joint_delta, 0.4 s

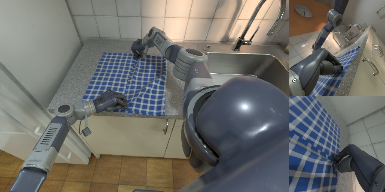R joints 43 76 -80 15 107 -42 -75, 691 -548 20, 21 -31 -93, 91 42 6, 0, tips 16 38 125, 21 52 126, 7 53 127, -13 47 122, -27 49 109. L joints -11 48 -50 44 120 -59 -95, 440 -246 30, -15 -67 -72, 17 70 -69, 0, tips 15 -43 125, 22 -52 126, 2 -50 125, -13 -47 122, -28 -49 109. Torso joints 627. Camera 89 -52 574, 47 -42 -77, -67 -75 0

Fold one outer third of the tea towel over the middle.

R560530392638422586657501t504538480i498477489m498487493r500501500l499501500 L501528482537470522572500t505463480i496522490m503510494r500500500l500500500 T499
